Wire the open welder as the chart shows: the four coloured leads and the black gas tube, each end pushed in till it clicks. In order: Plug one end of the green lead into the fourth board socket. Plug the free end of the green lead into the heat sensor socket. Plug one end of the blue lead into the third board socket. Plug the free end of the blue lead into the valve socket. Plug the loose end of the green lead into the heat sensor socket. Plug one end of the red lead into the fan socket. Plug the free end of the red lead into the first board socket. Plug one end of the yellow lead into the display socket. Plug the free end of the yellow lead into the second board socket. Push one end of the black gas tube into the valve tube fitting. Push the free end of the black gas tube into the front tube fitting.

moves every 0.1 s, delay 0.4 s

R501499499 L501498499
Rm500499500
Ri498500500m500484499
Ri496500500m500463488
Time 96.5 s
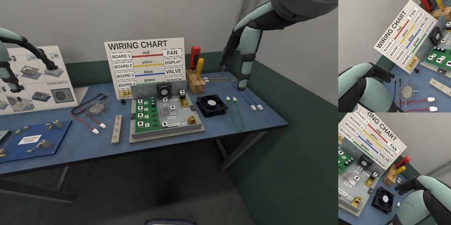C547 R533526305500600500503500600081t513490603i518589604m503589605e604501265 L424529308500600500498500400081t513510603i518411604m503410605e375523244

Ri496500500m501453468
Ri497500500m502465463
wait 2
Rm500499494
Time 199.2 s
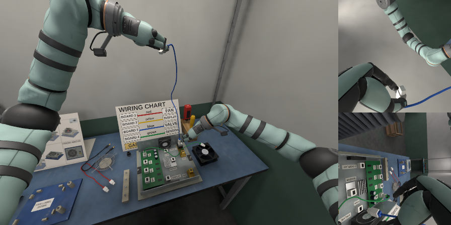C535 R522604347469584545420503440033t513508604i513571605m506536563e602568291 L497506342560541569424500565005t512474604i513450605m505462553e417541303

hold
R500499499
R501499499
hold
hold
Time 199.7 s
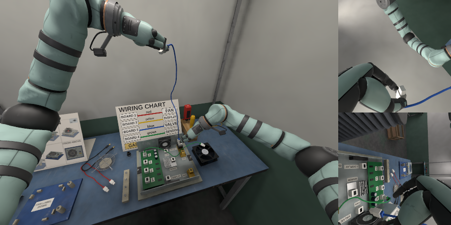C535 R522605347469584545421503439033t513508604i513571605m506536563e602568291 L496506342560541569424500565005t512474604i513450605m505462553e417541303

hold
hold
hold
hold
hold
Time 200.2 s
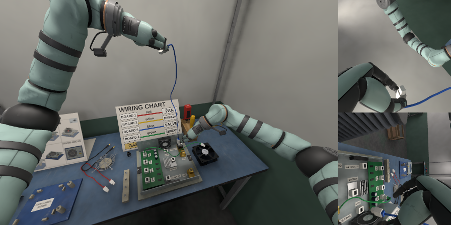C535 R522605348469584545421503439033t513508604i513571605m506536563e602568291 L497506342560541569424500565005t512474604i513450605m505462553e417541303

hold
hold
hold
hold
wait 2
R496502501t500501500i500499500
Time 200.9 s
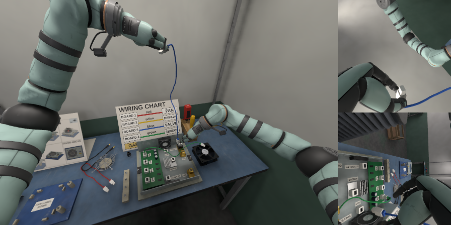C535 R522605348469584545421503439033t513508604i513571605m506536563e602568291 L497506342560541569424500565005t512474604i513450605m505462553e417541303

R491507504499501501500t500503500i500496500
R487510505498501501500t500508500i500493500m500500499
R485512506498501501500t500503500i500498500m500501500
R486513507t500504500i500496500
R487513507499501501500t501511499i501489499m500500498
R490511505t500503500i500496500m499500500
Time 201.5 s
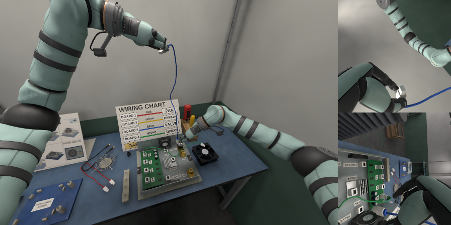C535 R519608349469584543420502439029t513511604i513568605m506536562e598570293 L497506342560541569424500565005t512474604i513450605m505462553e417541303

R494509504t500504500i500496500
R496507503t501511498i501489498m500500499
R498505501t500499500i500499500m500500501
R499502500t500509498i500491498m500500499
Rt499495501i499506501m500500501
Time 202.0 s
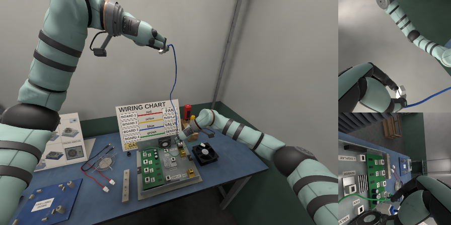C535 R513615353468585542420499440018t513518604i513560605m505537562e591574295 L497506342560541569424500565005t512474604i513450605m505462553e417541303

Ri499505501
Rt499498501i499502501
Rt500503501i500497501
Ri500496500
Rt500505500i500495500
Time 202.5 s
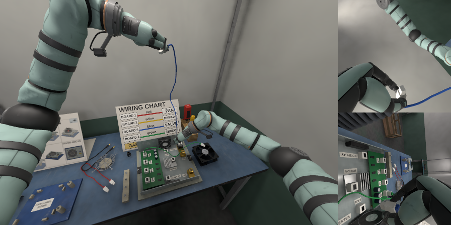C535 R512617354468585542420499440013t513521604i513557605m505537562e589575296 L497506342560541569424500565005t512474604i513450605m505462553e417541303

Rt500505500i500494500
Rt500505500
Rt500504500i501494500
Rt500505500i501494500
Rt500506498i501493498
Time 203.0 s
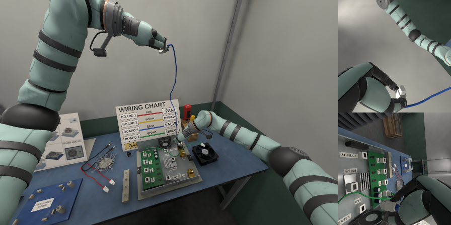C535 R512617354468585542420499440006t513526605i513553606m505537562e589575296 L497506342560541569424500565005t512474604i513450605m505462553e417541303

Rt502516494i503484493m500500498
Rt503525488i505476487m500500497
Rt503526488i505475487
Rt503526488i504474487m500500497
hold
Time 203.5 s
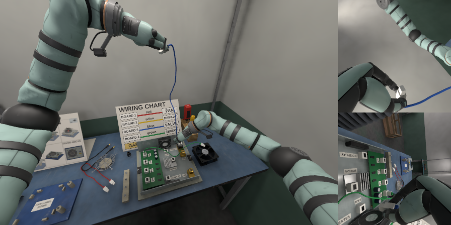C535 R512617354468585542420499440001t513529605i514548606m505537562e589575296 L497506342560541569424500565005t512474604i513450605m505462553e417541303

Rm500500497
Ri505474486
hold
R500496498499501500500t505526488m500500498 L500500498500499500500
R498485496497503499500 L502508495498496500500
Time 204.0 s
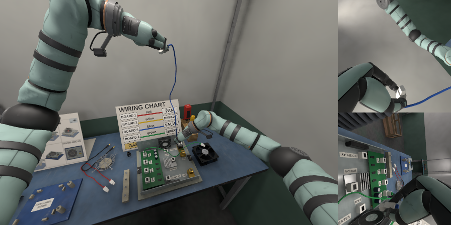C535 R512617354468585542420499440000t512530604i514548606m505537557e589575296 L497506342560541569424500565005t512474604i513450605m505462553e417541303

R496471494495506499500 L504517491495492501500
R493459491492509499500m500500498 L505525487493489502500t501491497
R492450488490511499500 L506530485492486502500t502490497i502510497
R492447487489511498500 L506532486492485502500t502488496i502512496
R493447488489511498500 L507533487491485502500t501486496i502514495
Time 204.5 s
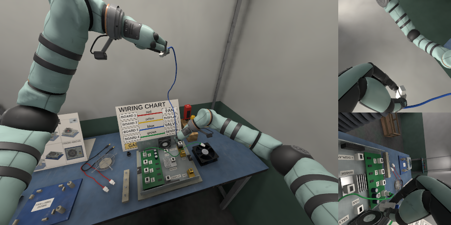C535 R511611353471587540417498445000t513530604i513548606m505537555e590571296 L497510341555544571420502560005t512474604i513450605m505462553e414543302

R493447489489511499500 L509534487491485502500t501485495i502515494
R493447488489511499500 L509533487491485502500t502483494i503517493
R492447487489511499500 L508533486491485502500
R491448487489511498500 L508532484491485503500t502483494
R491449488489511498500 L508533484490485503500
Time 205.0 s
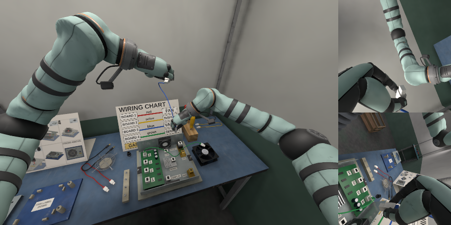C535 R508583347481594527407491465000t513530604i513548606m505537553e591556299 L501529334531557576406507534004t513473604i513450605m505462553e408545299

R492449488490512499500 L508534485490485502500e512501506
R493449489490512499500 L508534486491485502500
R494449490489511499500 L508534486491485502500
R493449489489511498500 L507533488491485502500
R492448489490512498500 L506534491492486502500
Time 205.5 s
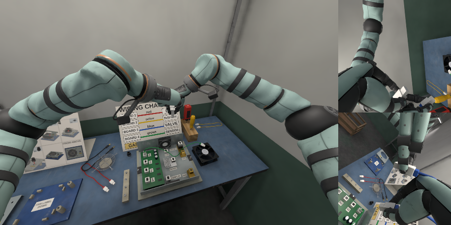C535 R503555340489599510401490489000t513530604i513548606m505537553e586538300 L504549327507571570400506504003t512472604i513451605m505462553e411543300

R492448489490511499500 L504537498494489501500
R492449489490511499500 L501540506495493501500t501487496i502512496
R492450490490512498500 L496542514497496501500t501496499i501504499
R492451490490511498500 L494541519t500501500i500499500
R493458489491509499500 L494535518t500501500
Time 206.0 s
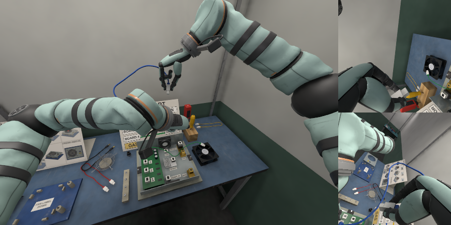C535 R499527334492599491401493512000t513530604i513548606m505537553e576519297 L507570322487580558403501477004t513473604i513450605m505462553e418545304

R494468488494508499500 L495526514t500499500i500501500
R498481492 L498514507t500500499i500501500
R501493496499501500500t503527488i506474486m500501499 Lt500503500i500497500
Lt500510500i499489500m500500503
L501498500t500516500i499483499m500500504
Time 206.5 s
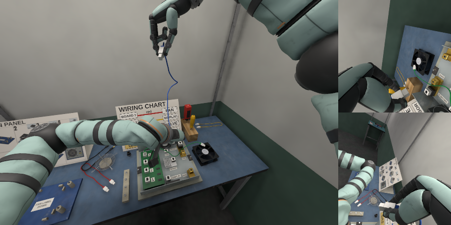C535 R496503328492597475405500532000t513530604i513548605m505537553e562504290 L505590331485582555404500473007t512475604i513448605m505462553e417561302

R500500499501500500500 Lt501515500i500484500m500501504
R500499498 Lt500509500m500501506
Lt500504500m500501506
Li500499500
hold
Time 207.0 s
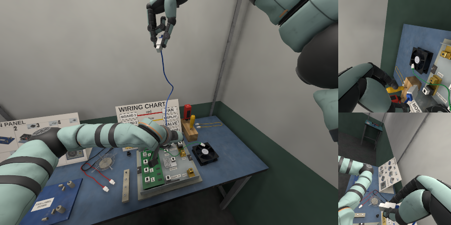C535 R495501328492596475406500533001t513530604i513548606m505538553e561503290 L504592332485582556404500474028t513488604i512433605m505463556e416562302

hold
hold
hold
hold
hold
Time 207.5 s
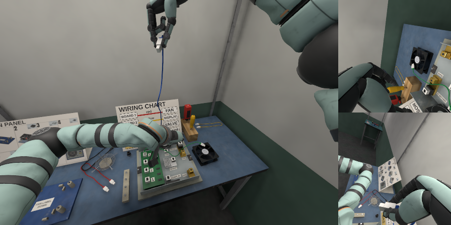C535 R495501328492596475406500533001t513530604i513548606m505538552e561503290 L504592332485582556404500474034t512493604i513429605m505464562e416562302

R501500498
hold
hold
hold
hold
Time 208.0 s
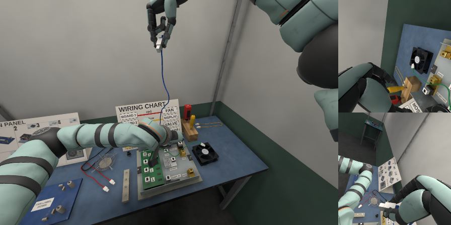C535 R496502327492596475406500533001t513530604i513548606m505538552e561503290 L504592332485582556404500474034t512493604i513429605m505464562e416562302

hold
hold
hold
hold
hold
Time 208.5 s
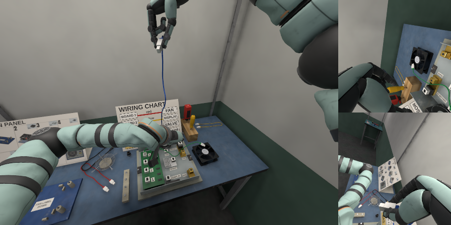C535 R496502328492596475406500533001t513530604i513548606m505538552e562503290 L504592332485582556404500474034t512493604i513429605m505464562e416562302

hold
hold
hold
hold
hold
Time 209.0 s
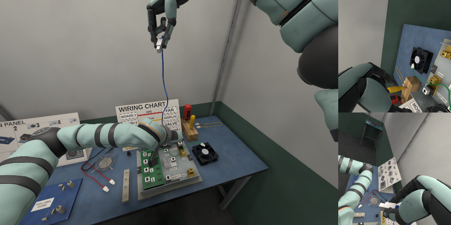C535 R496502328492596475406500533001t513530604i513548606m505538552e562503290 L504592332485582556404500474034t512493604i513429605m505464562e416562302

hold
hold
hold
hold
hold
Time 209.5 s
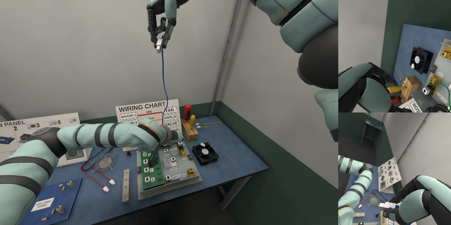C535 R496502328492596475406500533001t513530604i513548606m505538552e562503290 L504592332485582556404500474034t512493604i513429605m505464562e416562302

hold
hold
hold
hold
hold
